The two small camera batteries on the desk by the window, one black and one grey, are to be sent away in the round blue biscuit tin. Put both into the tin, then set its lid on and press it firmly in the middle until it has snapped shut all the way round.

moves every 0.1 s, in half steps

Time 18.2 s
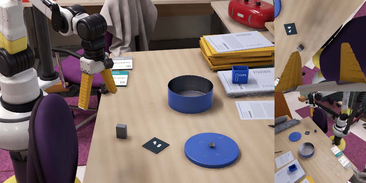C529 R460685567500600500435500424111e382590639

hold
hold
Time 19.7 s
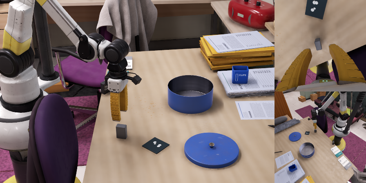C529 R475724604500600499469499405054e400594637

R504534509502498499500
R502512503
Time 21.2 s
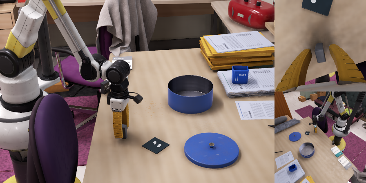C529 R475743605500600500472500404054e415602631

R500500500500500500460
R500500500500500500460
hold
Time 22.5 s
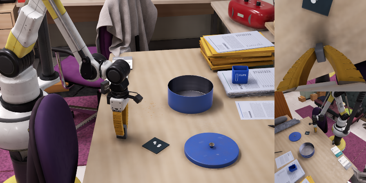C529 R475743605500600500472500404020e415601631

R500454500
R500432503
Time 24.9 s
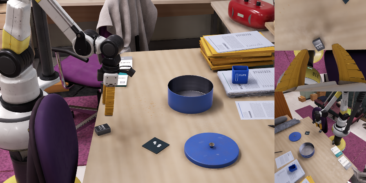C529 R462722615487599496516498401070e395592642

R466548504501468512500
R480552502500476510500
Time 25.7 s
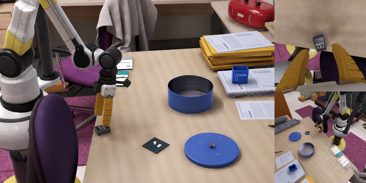C529 R456735616481598492536500407070e405595640

hold
R500520500500494500500
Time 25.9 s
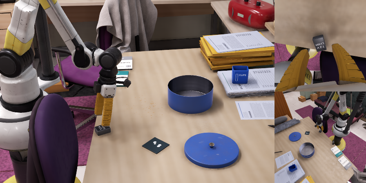C529 R456735616481598492537500407070e405595640

R500538500500490500500
R500546500500490500500
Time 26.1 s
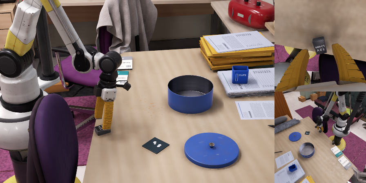C529 R456739616481598492540500408070e409597639

R500544500500494500500
R500536500
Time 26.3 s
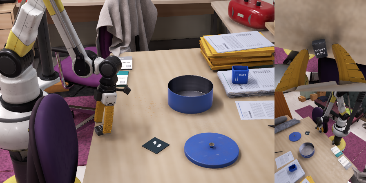C529 R456745616482598491542500409070e414600637

R500526500
R498514501
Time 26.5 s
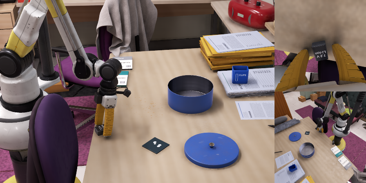C529 R455747616482598491542500409070e417602637

hold
R500500500
hold
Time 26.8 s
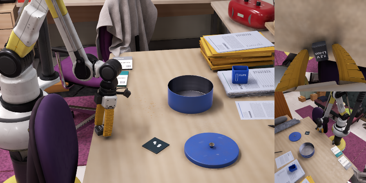C529 R455748616482598491542500409070e417602636

R500500500500498500460
R500500500500498500460
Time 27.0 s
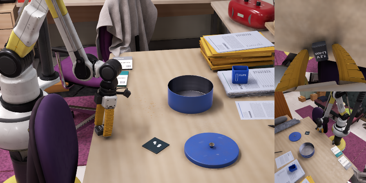C529 R455748616482598491543500410070e417602636

R500500500500500500460
hold
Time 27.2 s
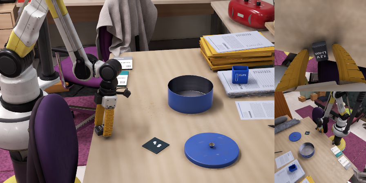C529 R455748616482598491543500410069e417602636

hold
R500500500500500500460
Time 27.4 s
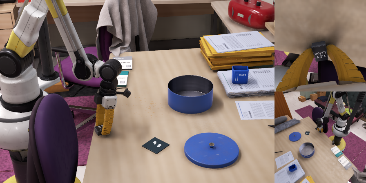C529 R455747616482598491543500410038e417602636

R500500500500500500461
hold
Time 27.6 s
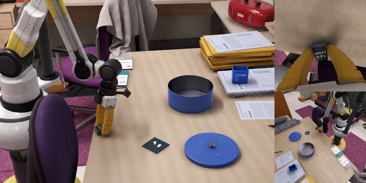C529 R455747616482598491543500410037e417602636

hold
hold
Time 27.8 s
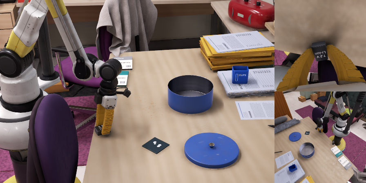C529 R455747616482598491543500410036e417602636

hold
hold
R500480500
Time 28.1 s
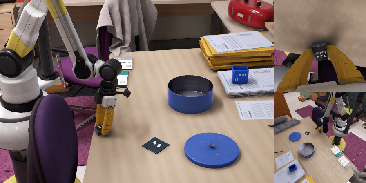C529 R455747616482598491543500410036e417602636

R500454500
R500430500
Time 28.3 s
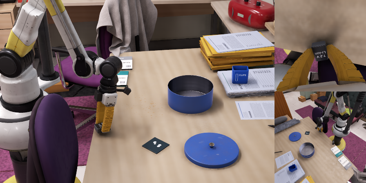C529 R456743616481598491543500410036e412599638

R503420500
R515418507
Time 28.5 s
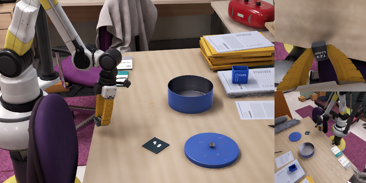C529 R456734616481598491543500410036e404595640

R529424516
R540440521
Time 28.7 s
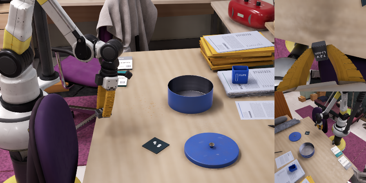C529 R459726618481598491543500410036e398592643

R541460520
R528480515
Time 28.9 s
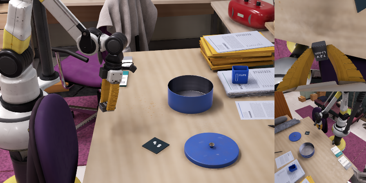C529 R463721620481598491543500410036e396592644

hold
R501498502
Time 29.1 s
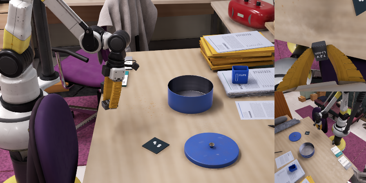C529 R464720621481598491543500410036e396592644

hold
R506500501
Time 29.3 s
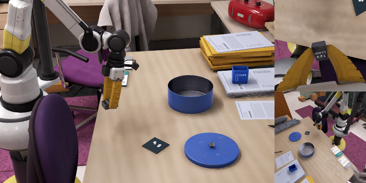C529 R464720621482598491543500410036e396592644

R529500513
R558500530500502500500
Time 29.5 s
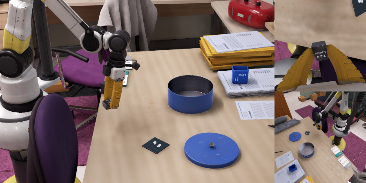C529 R467720622482598491543500410036e398592644

R582500542
R593500547500502500500
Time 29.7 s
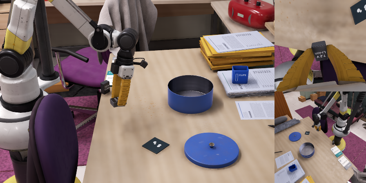C529 R475720626481598491542500409036e403594645

R598500551
R596500549502502499500
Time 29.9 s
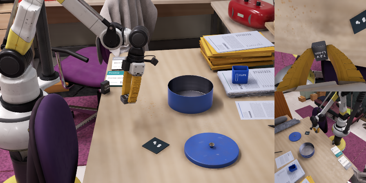C529 R485720631480598491542500409036e411597646

R596500549502504499500
R596500549
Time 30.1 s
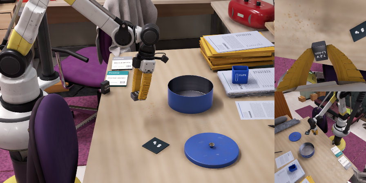C529 R495720636480598491540500408036e418601647

R596500549500502497500
R595500547500502497500
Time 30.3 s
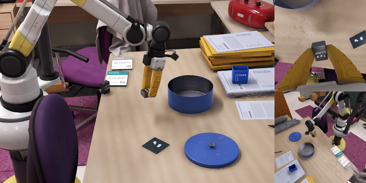C529 R505720642480598491540500408036e424605649

R598500551
R599502550502502499500
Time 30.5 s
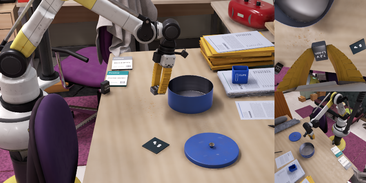C529 R513720646480598491539500408036e431610651

R596500549500502497500
R595500547500502497500
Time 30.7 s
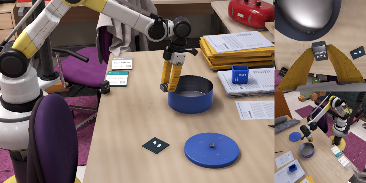C529 R523720651479597492538500408036e438617653

R598500551500502497500
R598502548500504497500
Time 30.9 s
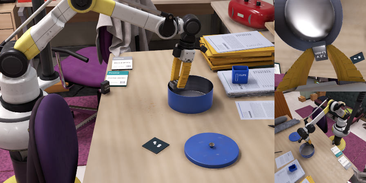C529 R536720658480598492538500407036e444625655

R594500546
R589500545
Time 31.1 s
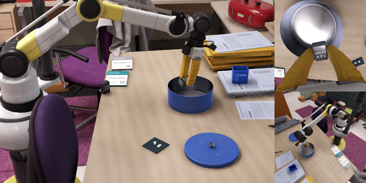C529 R543720661479598492536500407036e451635658

R576500537
R557500528500502497500
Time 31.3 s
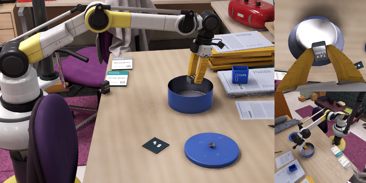C529 R552720666479598492536500407036e457648660

R533500516
hold
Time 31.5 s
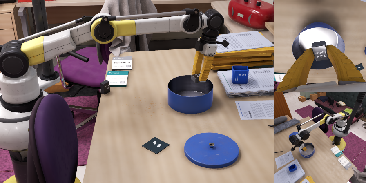C529 R558720669480598492535500406036e460658661

R500500497502500499500
hold
